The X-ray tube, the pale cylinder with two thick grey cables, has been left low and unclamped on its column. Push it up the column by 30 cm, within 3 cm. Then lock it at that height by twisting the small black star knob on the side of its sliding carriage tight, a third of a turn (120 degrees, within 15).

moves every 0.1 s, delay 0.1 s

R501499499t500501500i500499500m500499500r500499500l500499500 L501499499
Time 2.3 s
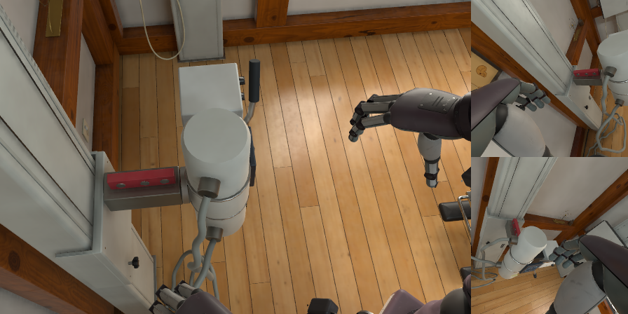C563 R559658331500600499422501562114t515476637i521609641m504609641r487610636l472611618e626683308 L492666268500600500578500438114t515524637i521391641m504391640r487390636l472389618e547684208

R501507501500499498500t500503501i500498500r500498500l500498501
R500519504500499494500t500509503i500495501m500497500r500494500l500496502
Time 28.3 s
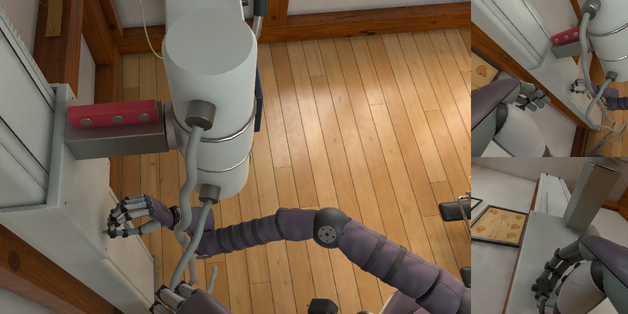C563 R425771338410489458496406534018t511526639i522560641m504556640r488552636l473554620e557766338 L492666268500600500578500438114t515524637i521391641m504391640r487390636l472389618e547684208

hold
Rt513528491i497484493
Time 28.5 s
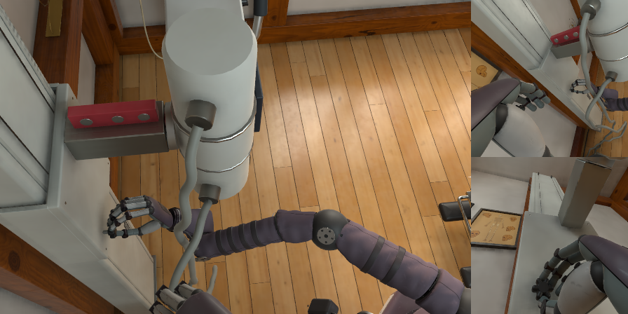C563 R425771338411486456496408539018t509526639i523560641m504557641r488552636l473554620e556767337 L492666268500600500578500438114t515524637i521391641m504391640r487390636l472389618e547684208

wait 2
Rt508514497i498491497m500494499
Rt499500500i500499500m500499500
Rt500498500i500502500m500502500r500502500l500502500
Rt500496500i500504500m500504500r500505500l500505500
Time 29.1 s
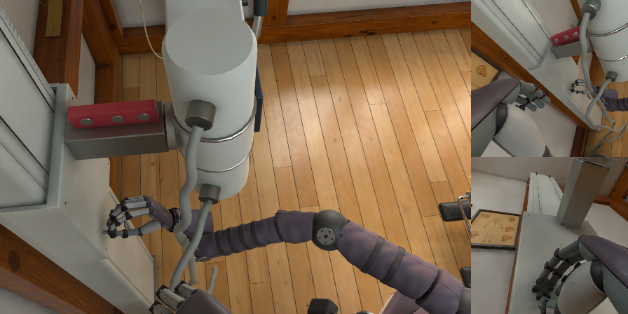C563 R425771338411485456496409540020t508525639i523561642m504557641r488552636l473554620e556768337 L492666268500600500578499438114t515524637i521391641m504391640r487390636l472389618e547684208

Rt503490500i500510499m500511500r500516500l500512500
Rt506476501i499521499m500523500r500522500l500525500
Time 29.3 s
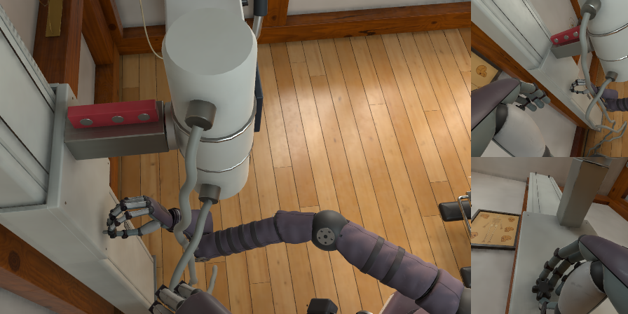C563 R425771338411485456495409541023t508523638i524563642m504559640r488555636l473558620e556768337 L492666268500600500578499438114t515524637i521391641m504391640r487390636l472389618e547684208

Rt508476500i498523497m501523499
Rt505487500i498510499m501513499r500512500l500515500
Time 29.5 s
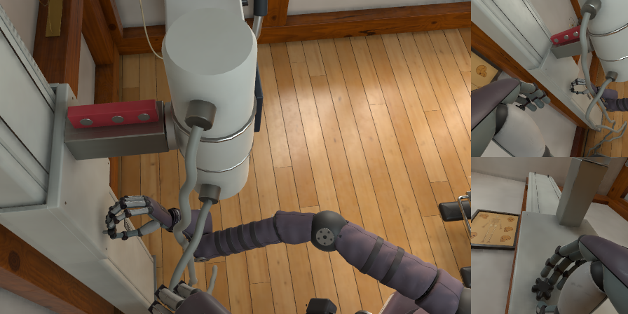C563 R425771338412484456495409541053t512508640i523577641m504575641r488571636l473574621e556768337 L492666268500600500578499438114t515524637i521391641m504391640r487390636l472389618e547684208

Rt501500500i499499500m500502500r500507500
Rt500505501m500497501
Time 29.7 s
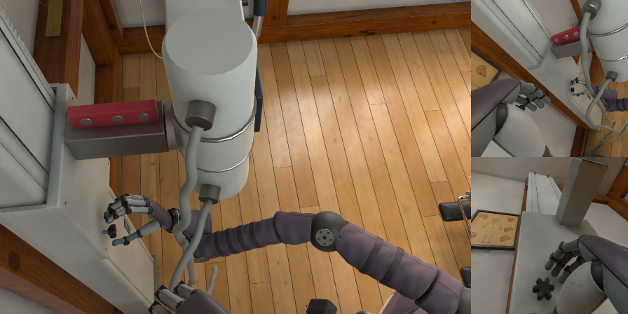C563 R425771338412484456496409541069t515500639i522585639m504582640r488576636l473581621e556768337 L492666268500600500578499438114t515524637i521391641m504391640r487390636l472389618e547684208

hold
hold
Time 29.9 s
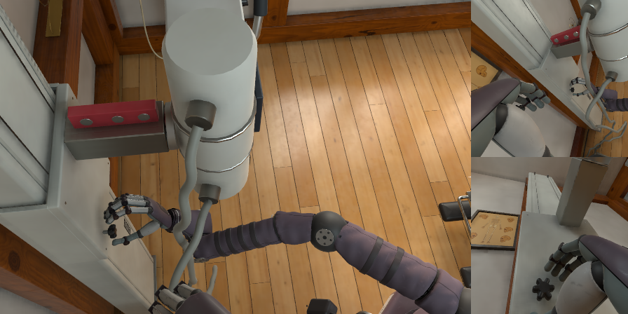C563 R425771338412484456496409541063t515503640i521581640m504581640r488580636l473583621e556768337 L492666268500600500578500438114t515524637i521391641m504391640r487390636l472389618e547684208

R507499502
R518502505
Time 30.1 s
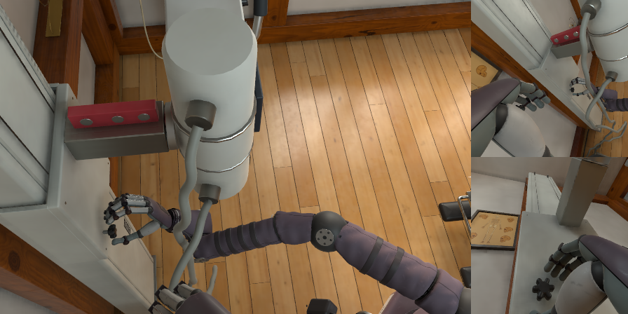C563 R425771338412484456496409542061t515504640i521580640m504579641r488580636l473583621e556768337 L492666268500600500578499438114t515524637i521391641m504391640r487390636l472389618e547684208

R531507510
R542514515
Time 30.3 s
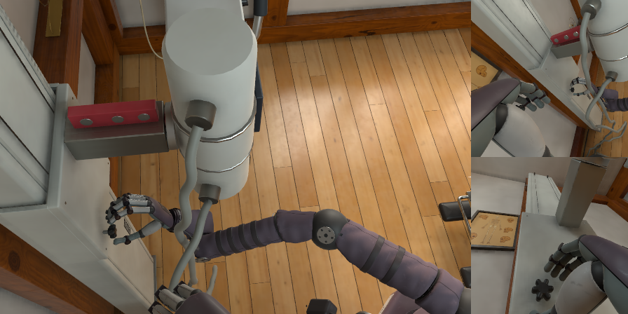C563 R427771338412484456496409542061t515504640i521580640m504579641r488580636l473583621e557767339 L492666268500600500578499438114t515524637i521391641m504391640r487390636l472389618e547684208

R548522518
R550530520
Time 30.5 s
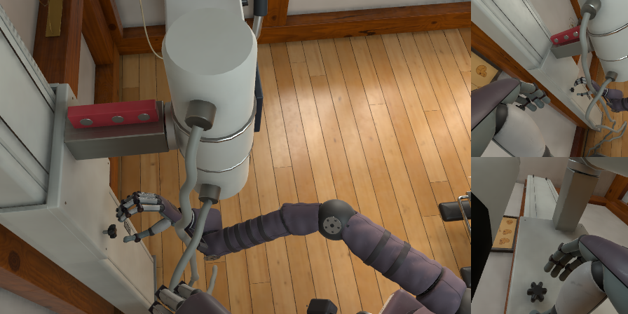C563 R433774341411484457496409542061t515504640i521580640m504579641r488580636l473583621e561763344 L492666268500600500578499438114t515524637i521391641m504391640r487390636l472389618e547684208

R549536521
R547539522
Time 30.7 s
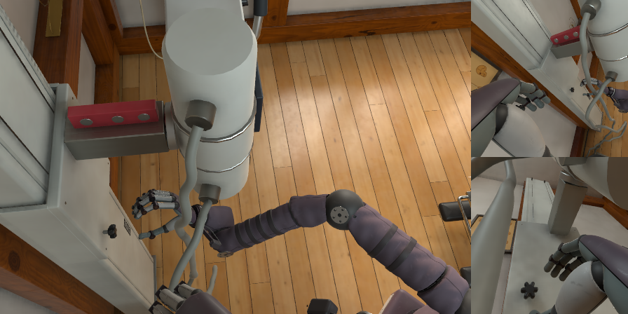C563 R442778344411484457496409542061t515504640i521580640m504579641r488580636l473583621e566762349 L492666268500600500578499438114t515524637i521391641m504391640r487390636l472389618e547684208

R543539522
R539537520
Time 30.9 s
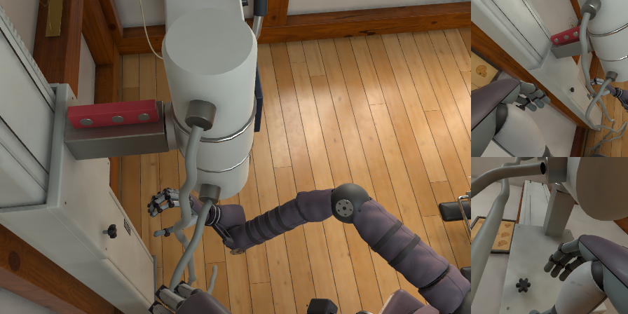C563 R450785348411484457496409542061t515504640i521580640m504579641r488580636l473583621e570763354 L492666268500600500578499438114t515524637i521391641m504391640r487390636l472389618e547684208

R533533516
R527528512
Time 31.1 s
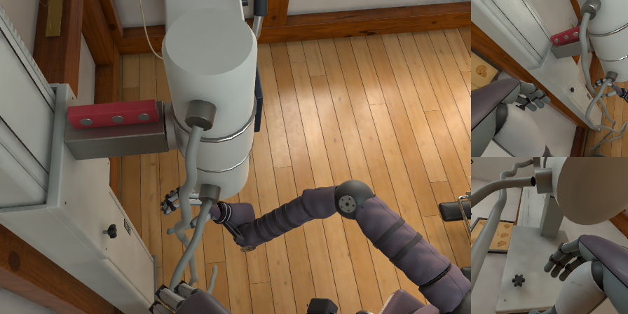C563 R457792352411484457496409542061t515504640i521580640m504579641r488580636l473583621e573765357 L492666268500600500578499438114t515524637i521391641m504391640r487390636l472389618e547684208

R518520508
R510511504
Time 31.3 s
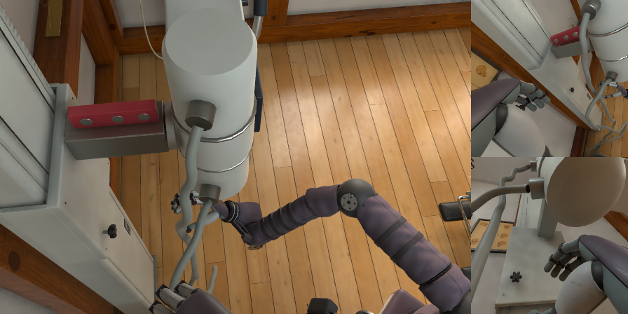C563 R462798355411484456496409542061t515504640i521580640m504579641r488580636l473583621e575768358 L492666268500600500578499438114t515524637i521391641m504391640r487390636l472389618e547684208

R504503501
hold
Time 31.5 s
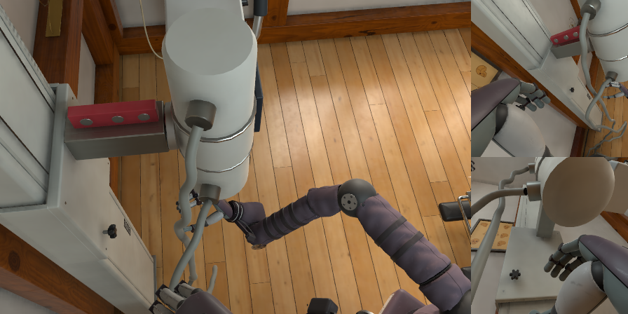C563 R465801356412484456496409542061t515504640i521580640m504579641r488580636l473583621e576770359 L492666268500600500578499438114t515524637i521391641m504391640r487390636l472389618e547684208

hold
hold
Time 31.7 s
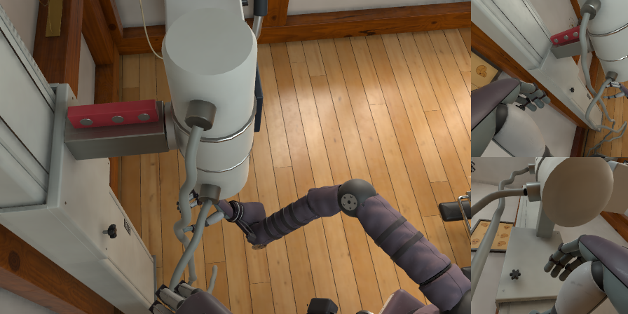C563 R465801356412484456496409542061t515504640i521580640m504579641r488580636l473583621e576770359 L492666268500600500578499438114t515524637i521391641m504391640r487390636l472389618e547684208

hold
hold
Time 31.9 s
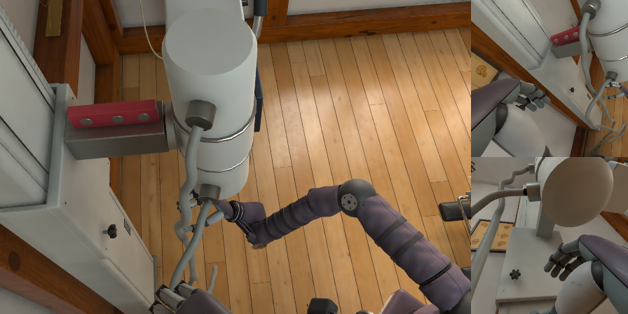C563 R465801356412484456496409542061t515504640i521580640m504579641r488580636l473583621e576770359 L492666268500600500578499438114t515524637i521391641m504391640r487390636l472389618e547684208

hold
hold
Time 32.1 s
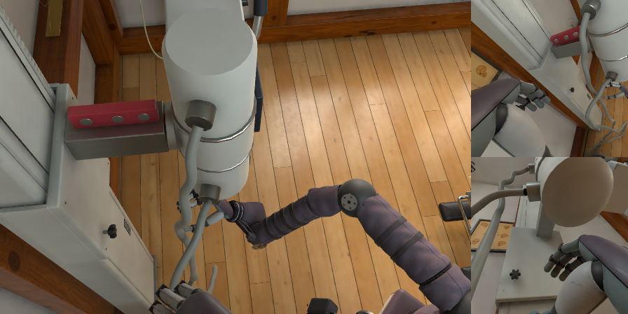C563 R465801356412484456496409542061t515504640i521580640m504579641r488580636l473583621e576770359 L492666268500600500578499438114t515524637i521391641m504391640r487390636l472389618e547684208

hold
hold
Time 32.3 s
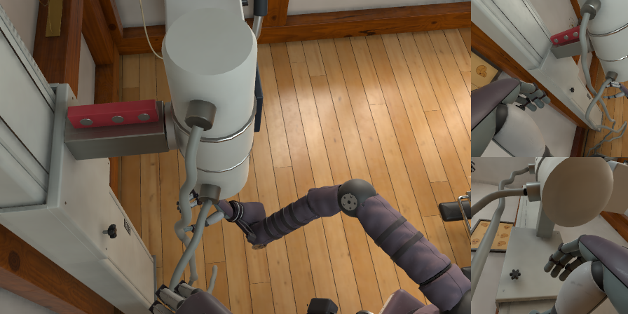C563 R465801356412484456496409542061t515504640i521580640m504579641r488580636l473583621e576770359 L492666268500600500578499438114t515524637i521391641m504391640r487390636l472389618e547684208

hold
hold
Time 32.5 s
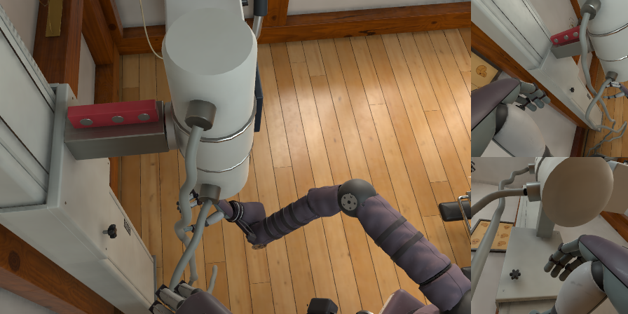C563 R465801356412484456496409542061t515504640i521580640m504579641r488580636l473583621e576770359 L492666268500600500578499438114t515524637i521391641m504391640r487390636l472389618e547684208

done
